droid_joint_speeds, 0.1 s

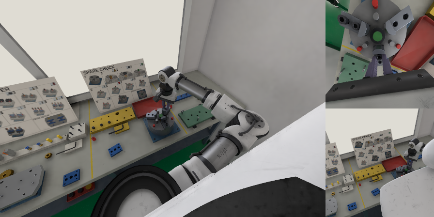R joints 87 90 -85 111 92 -95 -106, 635 -246 977, 0 0 -100, 78 63 0, 15. Torso joints 685. Base. Head -26 49. Camera 240 -34 1474, 60 -29 -75, -44 -90 0

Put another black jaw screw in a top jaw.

[0.02, -0.01, 0.01, -0.01, -0.01, -0.02, 0.63, 1.00, -0.003, 0.000, 0.000, 0.00, 0.00, 0.00]
